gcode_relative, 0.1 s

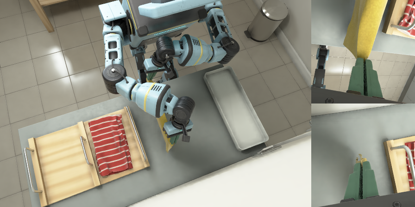R 675 -187 196, 33 -24 -91, 0 -97 25, 2. L 353 -176 196, 5 -32 -95, 0 -95 32, 2. Base. Camera 827 -370 1205, -32 16 -94, 35 93 4

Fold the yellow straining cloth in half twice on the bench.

T1 G91 G1 X-0.1 Y-3.5 Z3.2 A0.0 B0.0 C0.0 S0.0
T2 G91 G1 X0.0 Y-3.1 Z3.4 A0.0 B0.0 C0.0 S3.0
